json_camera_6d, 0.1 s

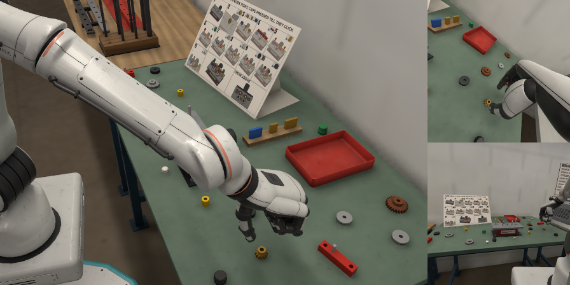R 109 177 841, 0 77 64, 92 -25 31, 30, tips 21 31 177, 21 102 178, 9 62 106, -14 57 94, -30 55 85. Base. Camera 755, 0 -77 -64
{"arm": {"position": [0.109, 0.177, 0.841], "rotation": [-0.393, -0.585, 0.709, 0.919, -0.247, 0.306], "gripper": 0.030, "thumb": [0.021, 0.031, 0.177], "index": [0.021, 0.102, 0.178], "middle": [0.009, 0.062, 0.106], "ring": [-0.014, 0.057, 0.094], "little": [-0.030, 0.055, 0.085]}, "base": [0.000, 0.000, 0.000]}

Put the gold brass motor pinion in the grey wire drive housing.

{"arm": {"position": [0.109, 0.182, 0.845], "rotation": [-0.393, -0.585, 0.709, 0.919, -0.247, 0.306], "gripper": 0.025, "thumb": [0.022, 0.036, 0.176], "index": [0.022, 0.099, 0.178], "middle": [0.009, 0.062, 0.105], "ring": [-0.014, 0.057, 0.093], "little": [-0.029, 0.056, 0.084]}, "base": [0.000, 0.000, 0.000]}
